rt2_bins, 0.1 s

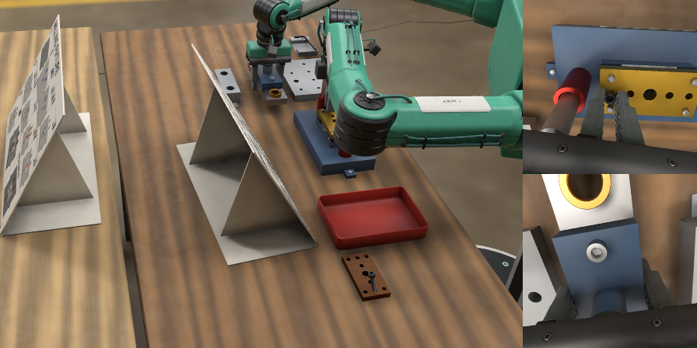R 701 -143 29, 0 0 -100, 92 39 0, 56. L 524 19 89, 1 0 -100, -27 96 -1, 12. Camera 508 1461 958, 9 -79 -61, -99 -16 5

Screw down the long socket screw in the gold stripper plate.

0 128 128 128 128 128 128 149 128 128 128 128 128 85 255
